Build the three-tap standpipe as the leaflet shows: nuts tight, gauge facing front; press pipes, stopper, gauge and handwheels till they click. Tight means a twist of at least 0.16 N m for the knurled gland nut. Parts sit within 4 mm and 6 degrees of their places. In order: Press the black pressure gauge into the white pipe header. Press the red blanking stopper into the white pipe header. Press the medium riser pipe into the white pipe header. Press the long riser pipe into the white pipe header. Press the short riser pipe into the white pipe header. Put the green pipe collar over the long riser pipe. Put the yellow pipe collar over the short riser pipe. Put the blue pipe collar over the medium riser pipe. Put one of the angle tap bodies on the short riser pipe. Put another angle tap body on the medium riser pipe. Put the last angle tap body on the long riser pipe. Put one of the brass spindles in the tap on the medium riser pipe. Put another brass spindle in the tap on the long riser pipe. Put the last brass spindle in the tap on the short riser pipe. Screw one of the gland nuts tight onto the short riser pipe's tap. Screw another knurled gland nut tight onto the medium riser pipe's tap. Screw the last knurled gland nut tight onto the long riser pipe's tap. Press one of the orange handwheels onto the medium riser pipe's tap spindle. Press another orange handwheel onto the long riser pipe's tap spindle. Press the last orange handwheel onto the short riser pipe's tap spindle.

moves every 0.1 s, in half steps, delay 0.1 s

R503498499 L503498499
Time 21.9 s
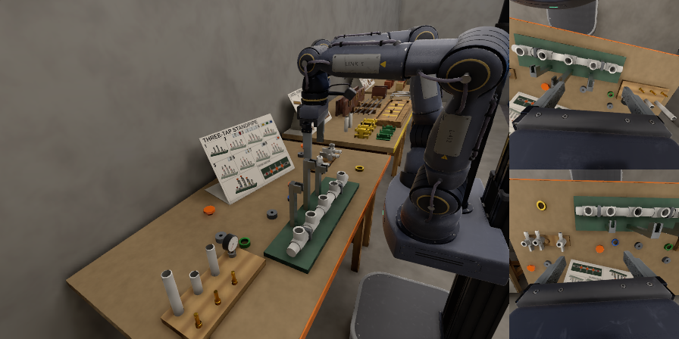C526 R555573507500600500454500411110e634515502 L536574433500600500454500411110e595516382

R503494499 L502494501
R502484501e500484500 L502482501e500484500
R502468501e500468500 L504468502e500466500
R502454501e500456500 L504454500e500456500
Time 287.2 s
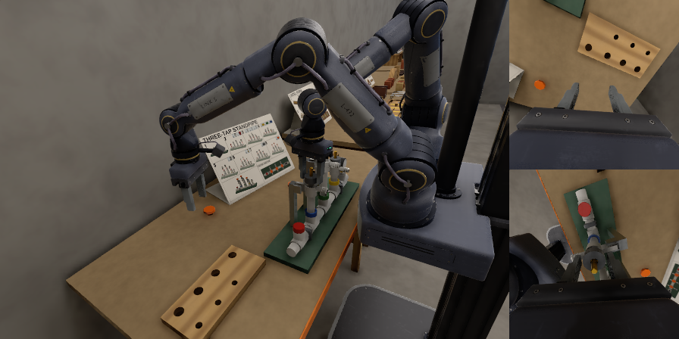C526 R535600436500600500429500571055e600497442 L452596410500600501473501404056e521505388

hold
hold
R504472502
R504444502500500500508
R502422510500496500500
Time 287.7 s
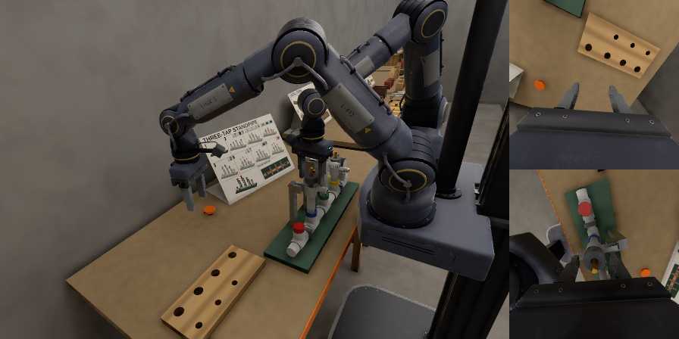C526 R535599436500600500429500570056e601497442 L452596410500600501473501404056e521505388

R502422528500490500500
R496432563500480500500
R492454594500470500500
R490476611500464500500
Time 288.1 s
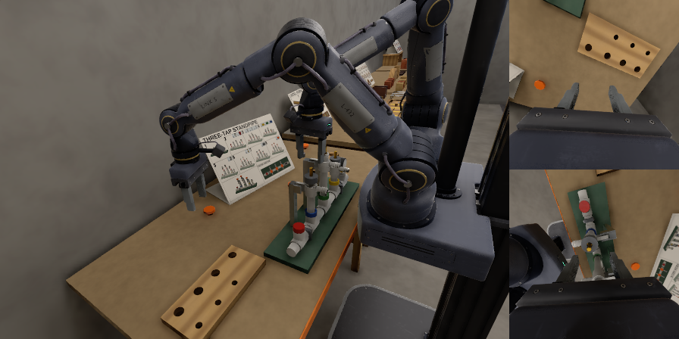C526 R534583442500600500424500565064e606492449 L452596410500600501473501404056e521505388

R492486616500460500500
R491490618500460500500
R491494618500460500500
R494498617500460500500
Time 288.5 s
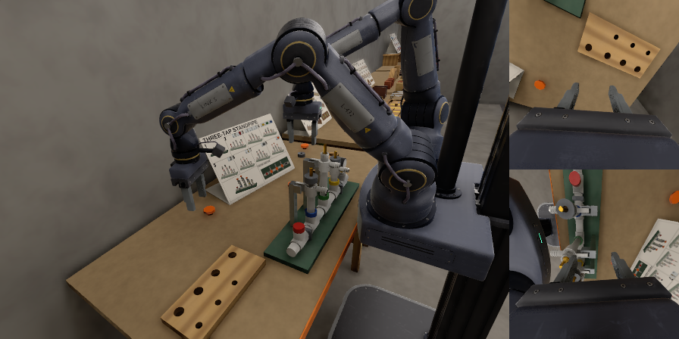C526 R532580465500600499409500542064e604489463 L452596410500600501473501404056e521505388

R499502615502460501500
R505508616502460501500
R512516617500460500500
R514520616500460500500
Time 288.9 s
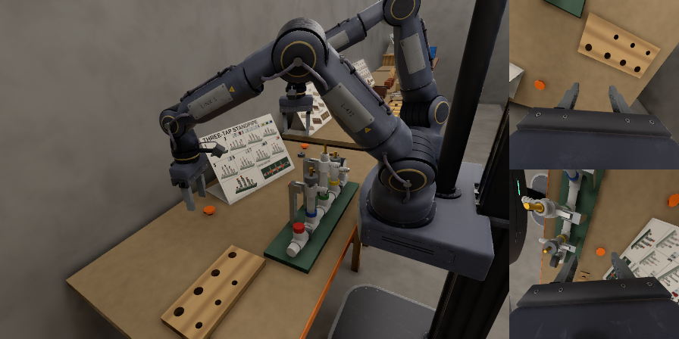C526 R531580489500600499401500514064e602489476 L452596410500600501473501404056e521505388

R516522613502460501500
R518524609502462501500
R521526613502464501500
R523528612500464500500
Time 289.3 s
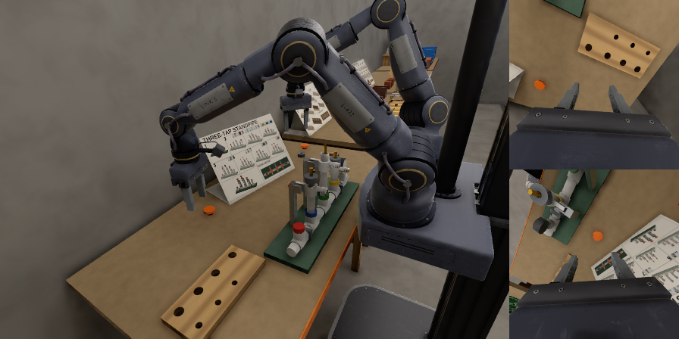C526 R534585513500600500401500486064e600491489 L452596410500600501473501404056e521505388

R526530611500464500500
R527530609500466500500
R526530611502468501500
R524530610502468501500
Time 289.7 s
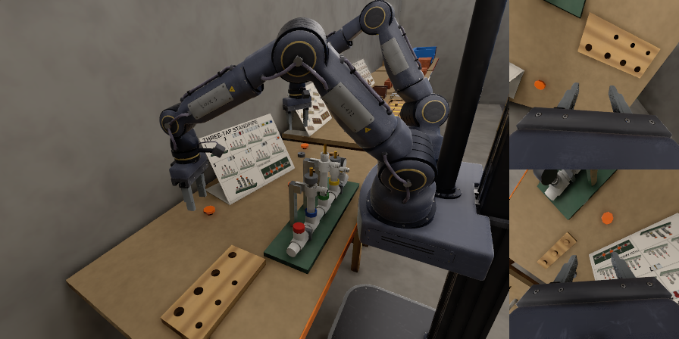C526 R538592536501600499408500462064e598495501 L452596410500600501473501404056e521505388

R524530610500468500500
R523530607500470500500
R521534606501470503500
R521540608501470503500
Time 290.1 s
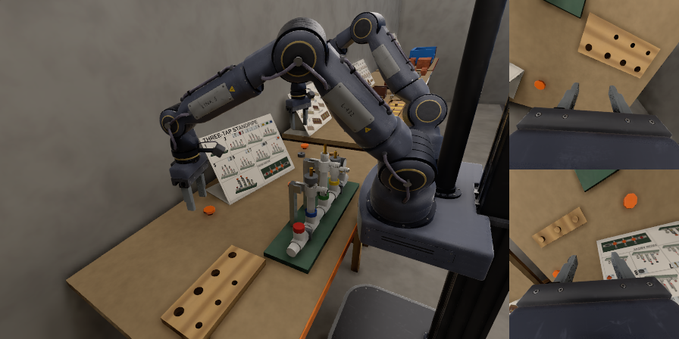C526 R543598558501600499419500442064e596502514 L452596410500600501473501404056e521505388

R521548608502472501500
R519556603500474500500
R520564596500474500500
R517576584502478501500
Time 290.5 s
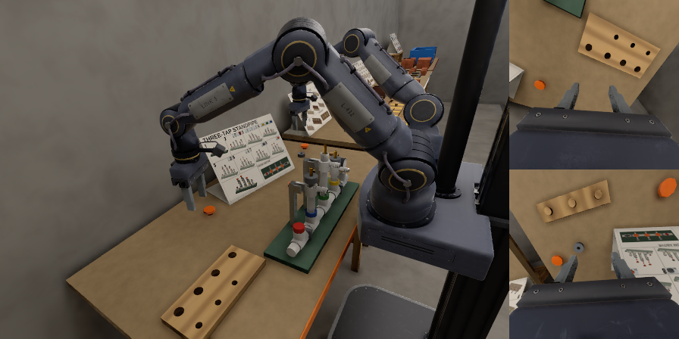C526 R547608580500600499432500427064e594515528 L452596410500600501473501404056e521505388

R516590572502480501500
R510600552502486501500
R507602532502492501500
R503588513502496501500
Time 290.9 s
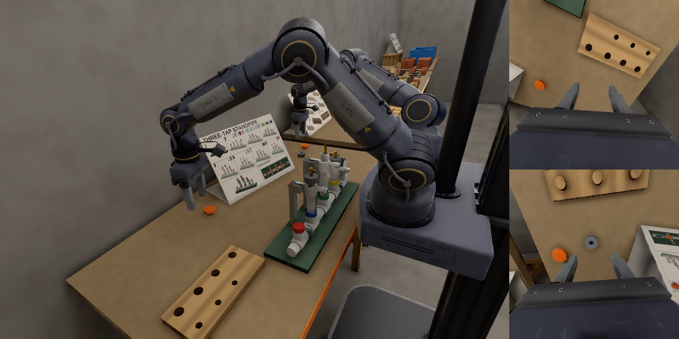C526 R550626596501600499443500418064e592532539 L453596410500600501473501404056e521505388

R501566503
R501534498
hold
R501498498
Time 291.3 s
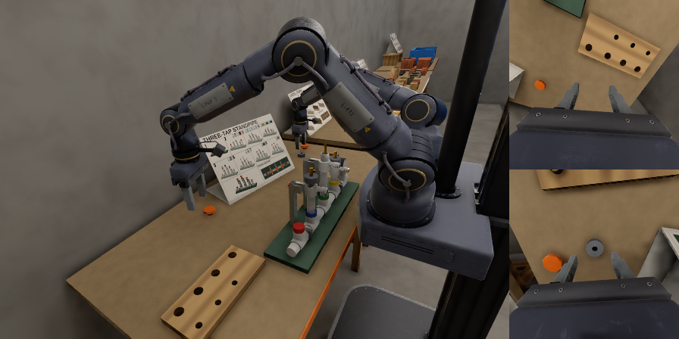C526 R550640597500600500445500417064e590542542 L453596410500600501473501404056e521505388

hold
hold
hold
R502500496
hold
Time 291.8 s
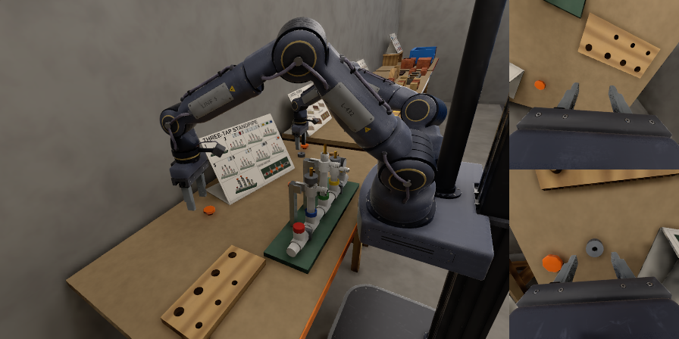C526 R550640597500600500445500417064e590542542 L453596410500600501473501404056e521505388

hold
hold
R504516497
R506534496
R507546495
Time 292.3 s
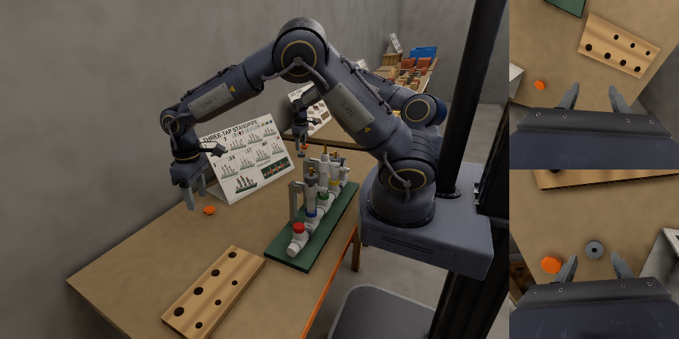C526 R550643597500600500445500417064e590542542 L453596410500600501473501404056e521505388

R504544495
R504538497
R502528501
hold
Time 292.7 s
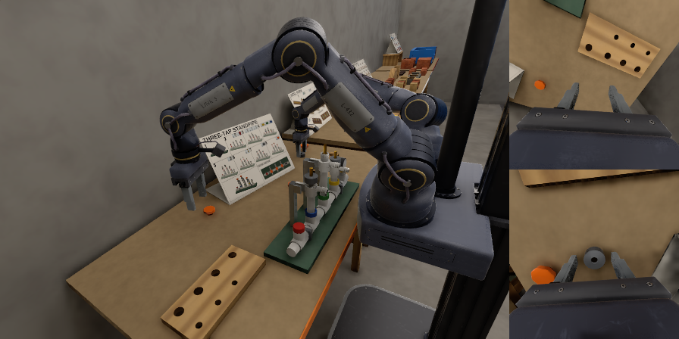C526 R551652597500600500445500417064e589548544 L453596410500600501473501404056e521505388

R503504499
hold
R501498498500500500464
R501498498
hold
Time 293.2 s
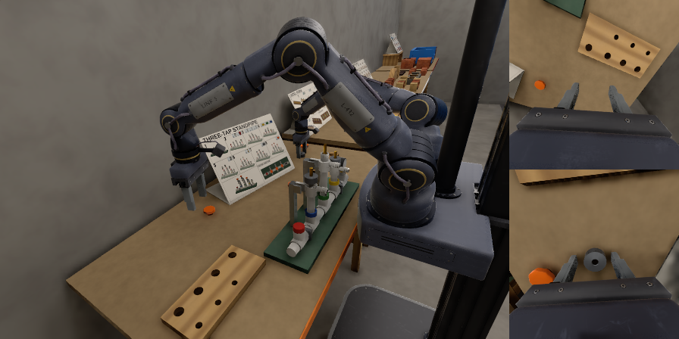C526 R551653597500600500444500417064e589549544 L453596410500600501473501404056e521505388

hold
hold
hold
hold
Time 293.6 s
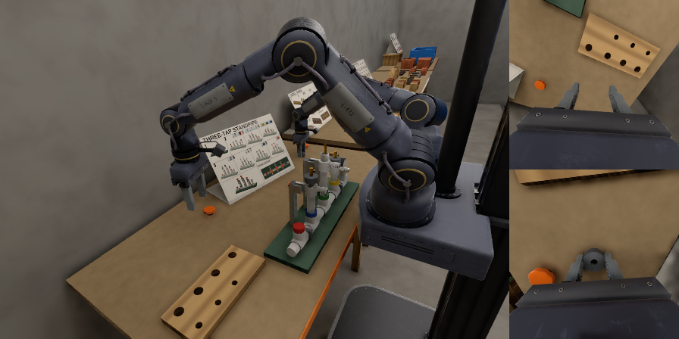C526 R551653597500600500445500417038e589549544 L453596410500600501473501404056e521505388

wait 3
R500470496500494500500
R495438491500482500500e499456484
R489408477500454500500
R483396463500428500500
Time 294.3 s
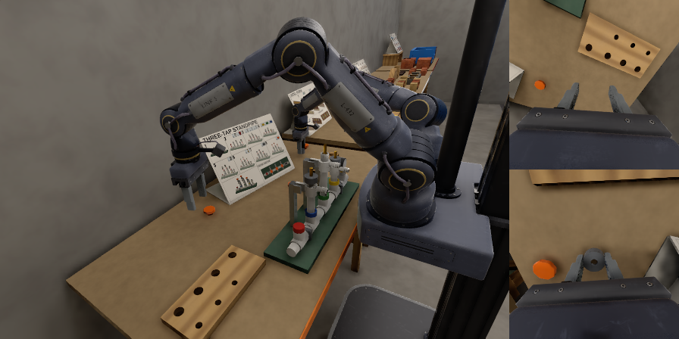C526 R550645596500600500452500412038e589545543 L453596410500600501473501404056e521505388

R481398457500414500500
R480408455500410500500
R477412447500406500500
R478414436498406499500
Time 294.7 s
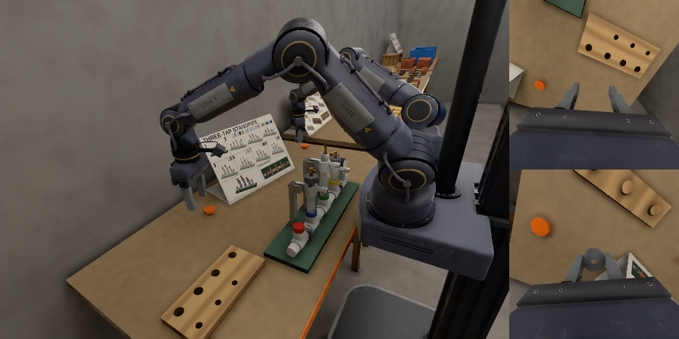C526 R546625587500600501512501401038e592529538 L453596410500600501473501404056e521505388

R477412424498408499500
R479412416500412500500
R480414408500420500500
R482418404500426500500
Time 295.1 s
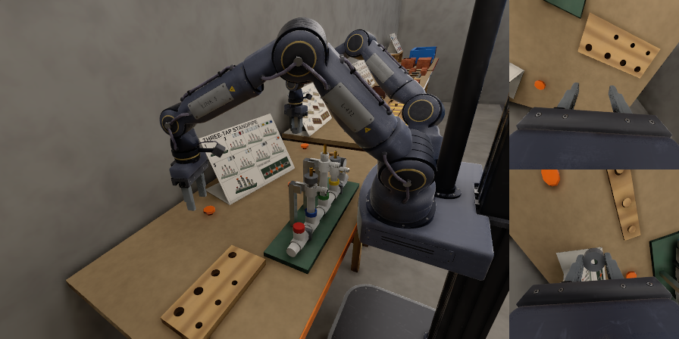C526 R541607571500600501570501428038e598515531 L452596410500600501473501404056e521505388

R483422403498432499500
R485424399498436499500
R485428395498440499500
R485432390500442500500
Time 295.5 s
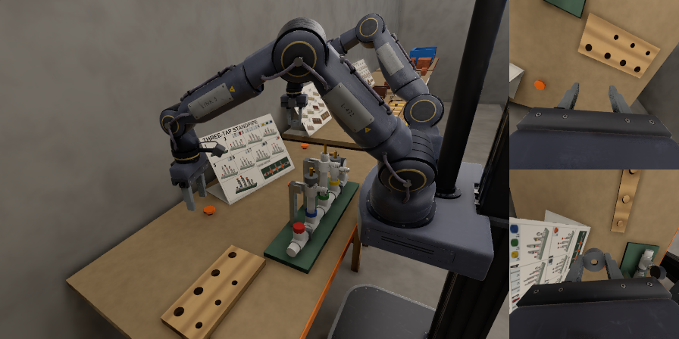C526 R537591551500600500595500469038e604504523 L452596410500600501473501404056e521505388

R489436390500442500500
R493438392500442500500
R496442394498440499500
R499446388498434499500
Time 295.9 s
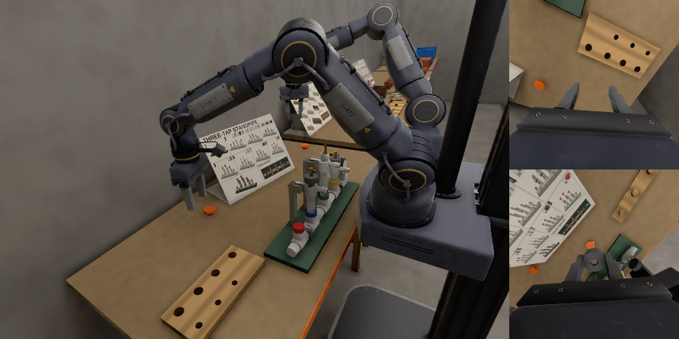C526 R534578528500600501599500511038e608498516 L452596410500600501473501404056e521505388

R504452388498432499500
R509456386500428500500
R518462382500424500500
R526468379499420502500
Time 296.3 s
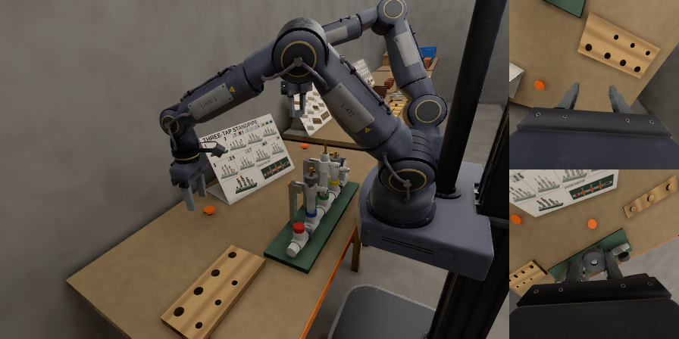C526 R535568505500600501582500558038e611494511 L452596410500600501473501404056e521505388

R536478382498418499500
R542488382498416499500
R544500379498414499500
R544512379498412499500
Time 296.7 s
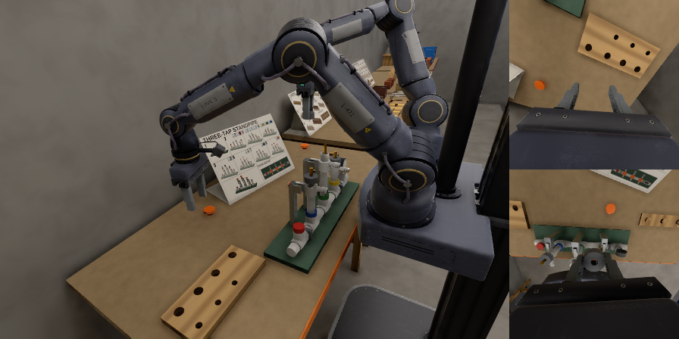C526 R542565480500600500534500594038e614491507 L452596410500600501473501404056e521505388

R540534395500424500500
R534556412500436500500
R525564445498460499500
R513558478498482499500
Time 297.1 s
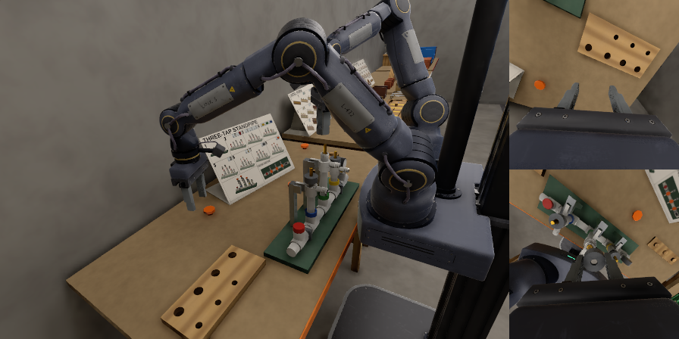C526 R549573459500600501483499599038e610492504 L452596410500600501473501404056e521505388

R505534498
hold
R502500501
hold
hold
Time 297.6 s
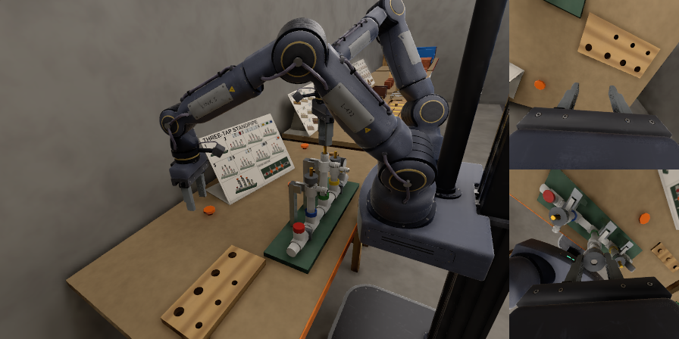C526 R549580458501600500480500598038e606493504 L452596410500600501473501404056e521505388

R502500501499500502500
R502502501
R504504502
R504506502
R504508502
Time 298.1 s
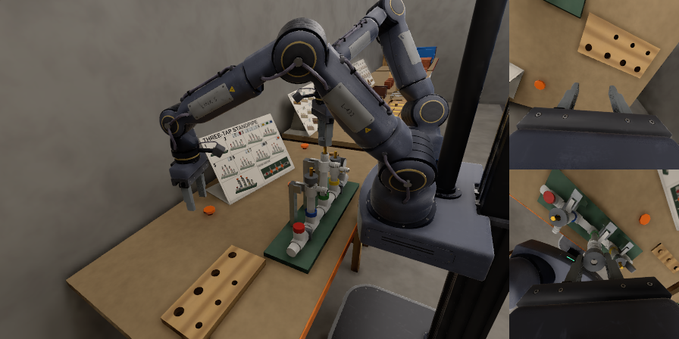C526 R549580458500600500480500598038e606493504 L452596410500600501473501404056e521505388

R502508501
R502506501
R503506499
R504506500e498498495
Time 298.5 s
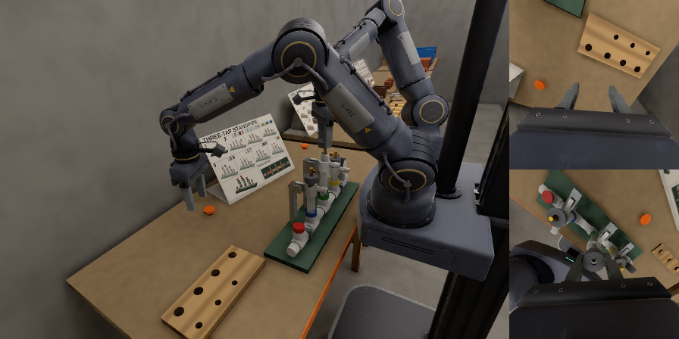C526 R549582458500600500480500598038e605493504 L452596410500600501473501404056e521505388

R504508500
R502508501
R502508501500498500500
R502510501500488500500
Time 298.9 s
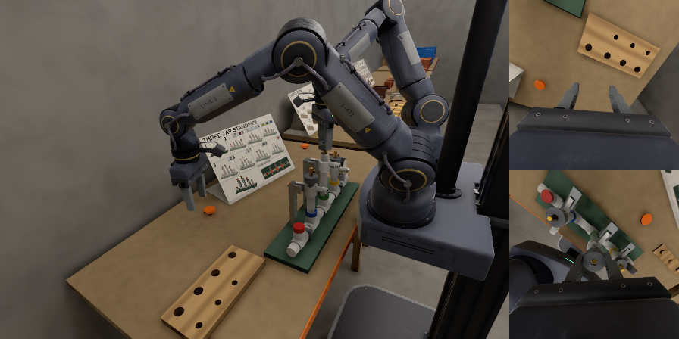C526 R549584458500600500480500598038e605493504 L452596410500600501473501404056e521505388

R504512502499478502500
R504512502499472502500
R502510501500470500500
R503510499500470500500
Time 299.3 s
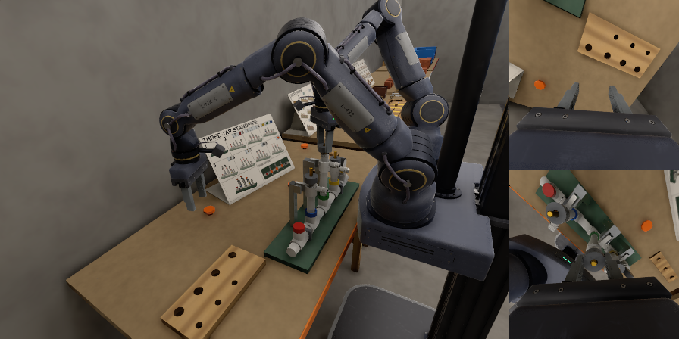C526 R549586458499600499467500594038e603494505 L452596410500600501473501404056e521505388

R503512499500472500500
R504512502500482500500
R504510502
R503512499
